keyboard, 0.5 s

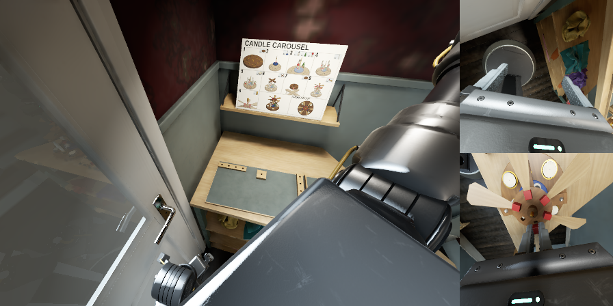R 610 551 321, 7 100 -3, 21 1 98, 11. L -111 688 91, 9 97 24, 72 -23 66, 110. Base. Head -38 47. Camera 748, 0 73 69, 100 0 0

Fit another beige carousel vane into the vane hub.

R> f12 w1 x11
